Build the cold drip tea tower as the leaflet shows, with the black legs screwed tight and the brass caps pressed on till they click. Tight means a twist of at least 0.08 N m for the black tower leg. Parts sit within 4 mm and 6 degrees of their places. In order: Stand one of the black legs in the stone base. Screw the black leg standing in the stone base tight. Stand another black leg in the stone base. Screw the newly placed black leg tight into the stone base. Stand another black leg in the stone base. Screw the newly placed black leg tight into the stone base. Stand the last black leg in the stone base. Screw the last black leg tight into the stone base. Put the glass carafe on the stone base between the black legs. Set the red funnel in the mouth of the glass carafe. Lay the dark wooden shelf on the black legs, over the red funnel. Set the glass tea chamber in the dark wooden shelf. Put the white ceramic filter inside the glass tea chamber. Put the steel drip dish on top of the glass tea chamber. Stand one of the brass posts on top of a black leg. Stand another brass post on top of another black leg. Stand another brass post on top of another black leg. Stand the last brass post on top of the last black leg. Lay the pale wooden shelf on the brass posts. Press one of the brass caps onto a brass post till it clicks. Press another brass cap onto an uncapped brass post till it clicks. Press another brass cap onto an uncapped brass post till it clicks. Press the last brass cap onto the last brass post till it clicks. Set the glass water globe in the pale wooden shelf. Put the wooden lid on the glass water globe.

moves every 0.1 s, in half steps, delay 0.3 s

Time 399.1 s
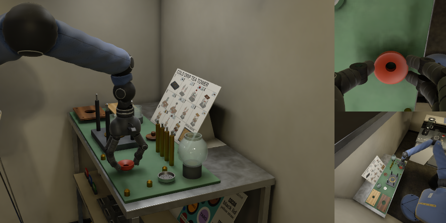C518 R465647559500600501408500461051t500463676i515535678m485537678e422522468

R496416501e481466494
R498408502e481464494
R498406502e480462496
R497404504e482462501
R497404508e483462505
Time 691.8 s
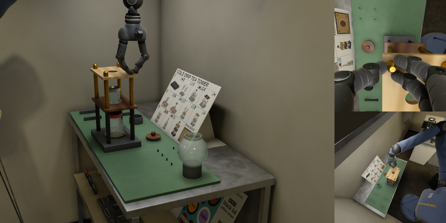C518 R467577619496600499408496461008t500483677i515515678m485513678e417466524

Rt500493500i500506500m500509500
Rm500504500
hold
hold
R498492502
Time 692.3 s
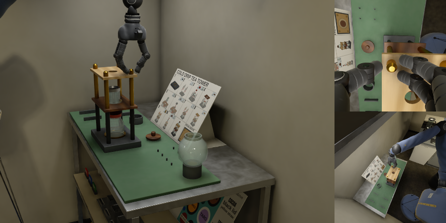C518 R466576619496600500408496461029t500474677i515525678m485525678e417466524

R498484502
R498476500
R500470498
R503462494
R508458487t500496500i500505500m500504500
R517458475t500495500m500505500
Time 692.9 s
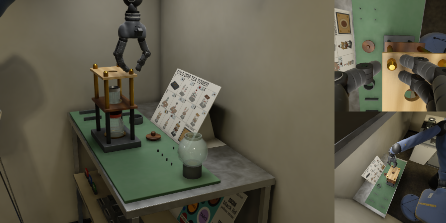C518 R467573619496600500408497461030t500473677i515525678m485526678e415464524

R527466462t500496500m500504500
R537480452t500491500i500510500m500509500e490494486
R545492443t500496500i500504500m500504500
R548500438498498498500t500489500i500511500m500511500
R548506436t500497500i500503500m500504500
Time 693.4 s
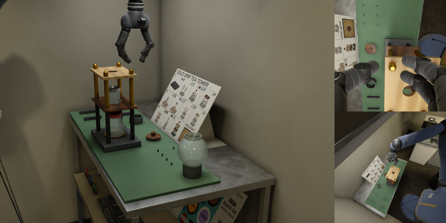C518 R472563612496600500408497461039t500468677i515530678m485530678e411461521

R548506438t500490500i500511500m500511500
R548506438t500497500i500504500m500503500e505512485
R548508438t500489500i500511500m500511500e505512485
R548512440t500497500i500503500m500503500e509516485
R548518440t500489500i500510500m500511500e513518486
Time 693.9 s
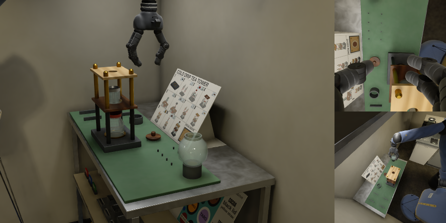C518 R486565595497600500409497460062t500457677i515541678m485542678e411463515

R547524442t500497500i500504500m500503500e516522489
R549528444t500489500i500511500m500511500e518526489
R549532446t500497500i500504500m500504500e520528490
R546538450t500489500i500511500m500511500e522530490
R546540451499500496500t500484500i500516500m500516500e524532492
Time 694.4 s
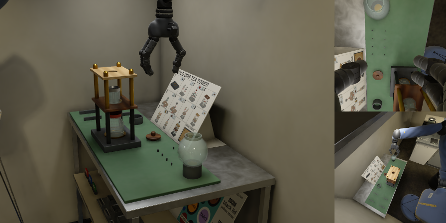C518 R500570578497600500409497460081t500447677i515551678m485551678e414468511

R548540452t500478500i500521500m500522500e528540489
R546540451i500516499e538556481
R545544453t500491499m500509499
R543552455
R535558464i500502500
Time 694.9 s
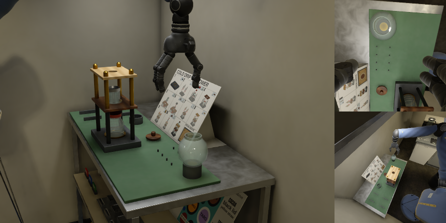C518 R514582563498600499409498460125t500425677i515573679m485573679e421477508

R525564472e535566478
R515572483e534570472
R508580491500500498500e528562479
R502578500e526566478
R497574504e526568478
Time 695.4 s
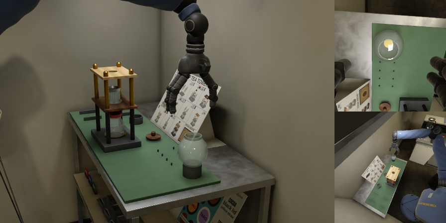C518 R524598553498600500408498460136t500420676i515579678m485579678e429491504

R496568501500500498500
R498564502
R497554504
R495550503e516546493
R498542502e515552486
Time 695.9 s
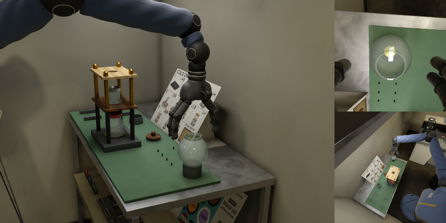C518 R525619552498600500409498460136t500420676i515579678m485579678e434505499

R496538499e514546490
R498528502
R497522504
R498514502
R496510499
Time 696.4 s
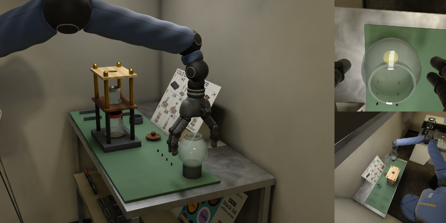C518 R525633552499600500409499460136t500420676i515579678m485579678e437514496

hold
R498498502
hold
hold
R496496501t500506500i500495500m500496500
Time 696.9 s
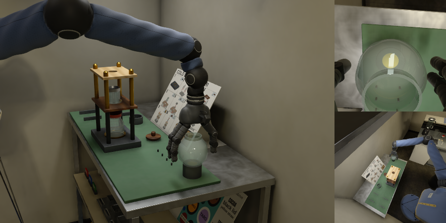C518 R525636552499600500409499460136t500420676i515579678m485579678e437516496

R494496501t500511500i500490500m500491500
Rt500503501i500498501m500499501
Rt500504501i500497501m500497501
Rt500502500i500495500m500495500
Ri500496500m500496500
Ri500496499m500497499
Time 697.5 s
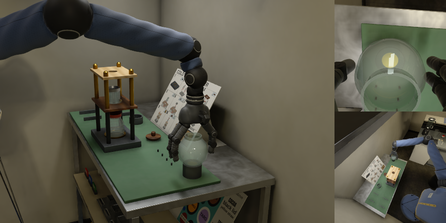C518 R525636552499600500409499460126t500426677i515574679m485575679e437516496

Rt500502500i500497500m500497500
hold
Rt500499500m500499500
Rt500504500i500495500m500496500
Rt500502500i500499500m500499500
Rt500504500i500497500m500497500
Ri500497500m500497500
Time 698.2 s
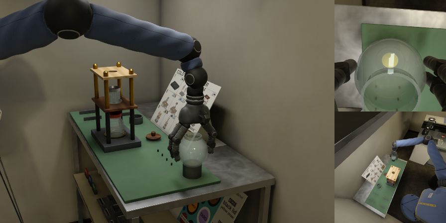C518 R525636552499600500409499460113t500431677i515566678m485567678e437516496

Rt500503500i500495500m500496500
Rt500503500i500495500m500496500
Rt500504500i500495500m500495500
Ri500495500
Rt500503500i500501500m500495500
Rt500499500i500501500m500500499
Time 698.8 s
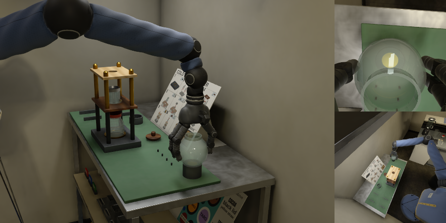C518 R525636552499600500409499460101t500436677i515560678m485561678e437516496

Rt500503500i500496500m500497500
Rt500508500i500492500m500494500
Rt500512500i500489500m500490500
hold
Rt500512500i500488500m500489500
Rt500512500
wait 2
R498494502
hold
R498490502
R498488502
R498486502
R498486502
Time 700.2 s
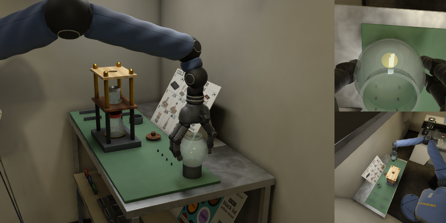C518 R525636552499600500409499460096t500439677i515558678m485558678e437516496

R498482502
R498478502
R498476502
R498476502
R498474502
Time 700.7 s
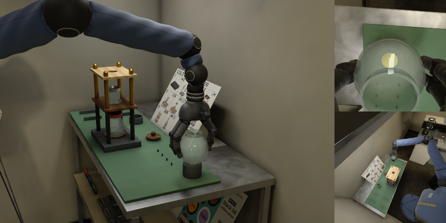C518 R525632552499600500409499460096t500439677i515558678m485558678e436514496

R498470500
R498468500
R496468501
R495470503
R498468502
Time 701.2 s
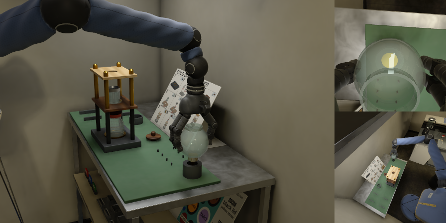C518 R525626552499600500409499460096t500439677i515558678m485558678e435511496

R498468502
R498472502
R498476502
R498478502e502492511
R498482502
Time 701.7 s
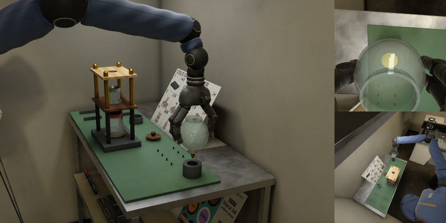C518 R525619552499600500409499460096t500439677i515558678m485558678e434508496

R496488501
R496492501
R498494502
hold
hold
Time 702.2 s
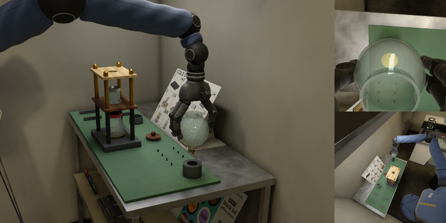C518 R525616552499600500409499460096t500439677i515558678m485558678e433506496

R496490501
R495484503
R493476505
R489472504
R487464506
R484460507
